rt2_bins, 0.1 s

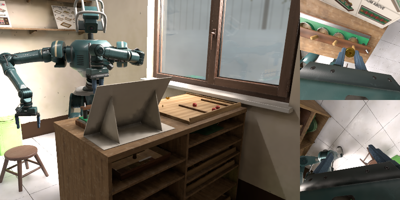R 281 -380 683, 0 0 -100, 0 -100 0, 110. L 552 68 960, -1 0 -100, 62 -78 0, 27. Base. Camera 1866 144 1244, -96 14 -25, 15 99 2

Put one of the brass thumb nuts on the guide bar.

0 128 128 128 128 128 128 0 135 116 128 129 128 129 206 128 128 128
